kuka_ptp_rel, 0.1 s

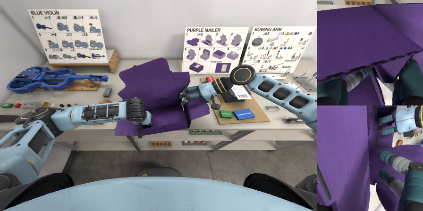R joints 64 69 -67 117 116 -60 -53, 414 -125 150, 0 73 -68, 0 68 73, 35, tips 19 -30 130, 19 22 130, -19 22 130, -19 -29 130. L joints 58 37 -82 126 46 -93 -5, 383 76 21, 28 0 -96, -1 100 0, 0, tips 18 8 128, 19 -4 125, -19 -4 127, -19 9 129. Torso joints 701. Base. Head 0 55. Camera 123 -3 541, 57 0 -82, 0 -100 0

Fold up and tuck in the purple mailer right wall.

R: PTP_REL {A1 2.33, A2 -2.69, A3 -1.78, A4 0.22, A5 -5.57, A6 -3.42, A7 5.39}
R: GRIP(16.5)
R: SET_thumb({thumb_x 0.0, thumb_y -3.1, thumb_z 1.2})
R: SET_index({index_x 0.0, index_y 5.2, index_z 2.4})
R: SET_middle({middle_x 0.0, middle_y 5.1, middle_z 2.0})
R: SET_ring({ring_x 0.0, ring_y -5.1, ring_z 2.1})
L: PTP_REL {A1 -0.03, A2 0.17, A3 0.03, A4 0.07, A5 0.01, A6 0.11, A7 -0.06}
SET_base({forward 0.0, left -0.2, turn_left -0.05})
